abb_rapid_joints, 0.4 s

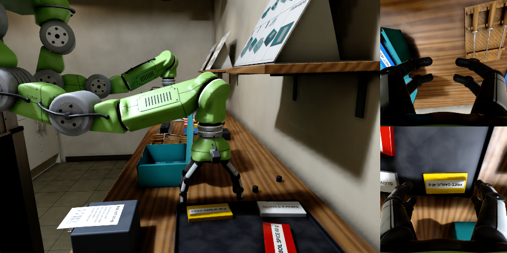R joints 0 18 40 46 47 -130 -138, 600 -197 61, -1 0 -100, -100 -9 1, 123, tips 19 -69 147, 18 70 147, -18 69 147, -18 -70 147. L joints 22 -18 89 43 62 -150 -59, 467 351 155, 0 0 -100, 16 99 0, 39, tips 19 28 130, 18 -28 131, -18 -28 131, -18 27 131. Torso joints 731. Base. Camera 554 -778 361, 0 98 -21, 100 -1 -3
T_ROB_R: MoveAbsJ [0.0,18.1,39.5,45.9,47.4,-130.5,-138.1], vmax, fine, tool0;
T_ROB_R: g_MoveTo 122.8;
T_ROB_R: Set_thumb [18.6,-69.3,146.7];
T_ROB_R: Set_index [18.4,69.5,146.9];
T_ROB_R: Set_middle [-18.4,68.9,147.0];
T_ROB_R: Set_ring [-18.4,-69.5,146.8];
T_ROB_L: MoveAbsJ [21.7,-18.0,89.2,42.7,61.8,-150.2,-59.1], vmax, fine, tool0;
T_ROB_L: g_MoveTo 39.4;
T_ROB_L: Set_thumb [18.5,27.8,130.5];
T_ROB_L: Set_index [18.4,-27.6,130.9];
T_ROB_L: Set_middle [-18.4,-27.9,130.6];
T_ROB_L: Set_ring [-18.4,27.4,130.6];
Set_torso [731.3];
Set_base [0.0,0.0,0.0];

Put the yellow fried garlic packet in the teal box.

T_ROB_R: MoveAbsJ [0.4,18.9,32.9,46.7,41.7,-121.2,-144.4], vmax, fine, tool0;
T_ROB_R: g_MoveTo 123.2;
T_ROB_R: Set_thumb [18.5,-69.0,146.7];
T_ROB_R: Set_index [18.4,70.0,147.0];
T_ROB_R: Set_middle [-18.4,69.1,146.9];
T_ROB_R: Set_ring [-18.4,-69.1,146.8];
T_ROB_L: g_MoveTo 39.6;
T_ROB_L: Set_thumb [18.5,28.0,130.5];
T_ROB_L: Set_index [18.4,-27.7,130.9];
T_ROB_L: Set_middle [-18.4,-27.6,130.6];
T_ROB_L: Set_ring [-18.4,27.5,130.5];
Set_base [0.1,-0.1,0.0];
